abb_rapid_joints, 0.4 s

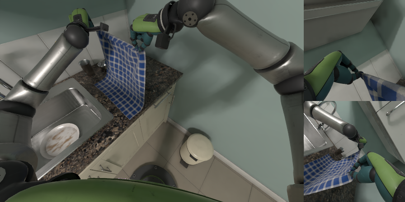R joints 91 21 -68 104 72 -57 10, 515 118 330, 35 27 -90, 25 90 37, 0, tips 16 46 123, 18 60 126, 7 45 63, -11 43 56, -22 42 51. L joints 55 54 -37 103 0 -64 68, 695 407 328, 76 23 -61, -52 -35 -78, 0, tips 16 -36 125, 17 -50 125, 6 -45 63, -10 -43 56, -22 -42 51. Camera 123 11 533, 59 9 -80, 15 -99 0
T_ROB_R: MoveAbsJ [91.1,21.3,-67.5,103.8,72.1,-56.5,9.8], vmax, fine, tool0;
T_ROB_R: g_MoveTo 0.0;
T_ROB_R: Set_thumb [16.2,45.9,123.4];
T_ROB_R: Set_index [17.5,59.9,125.7];
T_ROB_R: Set_middle [6.5,45.2,63.1];
T_ROB_R: Set_ring [-10.5,43.0,55.8];
T_ROB_R: Set_little [-22.0,41.6,51.0];
T_ROB_L: MoveAbsJ [55.1,53.7,-36.7,103.4,0.1,-63.7,67.9], vmax, fine, tool0;
T_ROB_L: g_MoveTo 0.0;
T_ROB_L: Set_thumb [15.6,-36.4,125.3];
T_ROB_L: Set_index [16.8,-50.0,125.2];
T_ROB_L: Set_middle [6.3,-45.1,63.0];
T_ROB_L: Set_ring [-9.9,-43.2,56.1];
T_ROB_L: Set_little [-21.8,-41.7,51.1];

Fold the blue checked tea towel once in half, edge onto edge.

T_ROB_R: MoveAbsJ [86.0,24.0,-70.7,100.1,69.2,-54.0,7.8], vmax, fine, tool0;
T_ROB_R: Set_thumb [17.1,61.5,116.6];
T_ROB_R: Set_index [19.3,41.1,118.1];
T_ROB_R: Set_middle [6.5,45.3,63.0];
T_ROB_R: Set_ring [-10.7,43.3,55.6];
T_ROB_R: Set_little [-21.6,41.6,51.0];
T_ROB_L: MoveAbsJ [56.8,46.9,-41.5,93.0,1.9,-59.0,65.8], vmax, fine, tool0;
T_ROB_L: Set_thumb [17.7,-58.7,117.2];
T_ROB_L: Set_index [20.9,-29.9,116.2];
T_ROB_L: Set_ring [-10.0,-43.1,55.9];
T_ROB_L: Set_little [-21.4,-41.7,51.1];
